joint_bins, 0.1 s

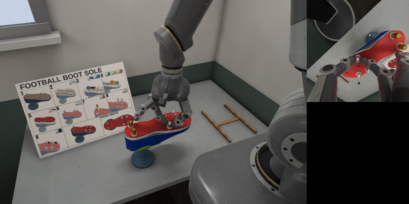R joints -30 11 -14 138 -4 36 -45, 397 99 195, 0 0 -100, 69 73 0, 15, tips 0 -21 176, 30 110 168, 0 18 178, -30 110 168. Torso joints 808. Base. Camera -78 331 656, 76 -28 -59, -36 -93 -2

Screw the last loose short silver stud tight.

128 128 128 128 128 128 128 24 128 129 128 128 133 124 128 128 128 128 133 124 128 128 128 128
